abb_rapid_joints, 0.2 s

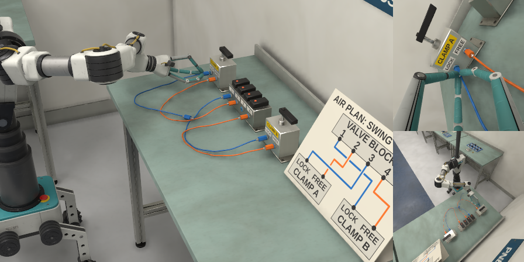R joints 119 49 -115 118 -157 61 94, 756 -181 929, 93 1 -37, -37 -1 -93, 3, tips 0 -5 197, 9 4 198, -8 4 199. Torso joints 221. Base. Camera 64 -1983 1947, 29 78 -56, 93 -36 -1
MoveAbsJ [118.8,49.2,-114.8,117.7,-156.7,61.0,94.5], vmax, fine, tool0;
g_MoveTo 3.1;
Set_thumb [0.0,-5.1,197.0];
Set_index [9.0,3.8,198.2];
Set_middle [-8.4,3.5,198.7];
Set_torso [221.5];
Set_base [0.0,0.0,0.0];

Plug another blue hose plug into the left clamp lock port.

MoveAbsJ [118.2,48.2,-114.7,114.8,-156.7,59.3,94.2], vmax, fine, tool0;
g_MoveTo 0.0;
Set_thumb [0.0,-4.2,197.0];
Set_index [1.6,0.4,196.5];
Set_middle [-0.5,0.4,195.9];
Set_torso [223.1];
Set_base [0.1,0.0,0.0];
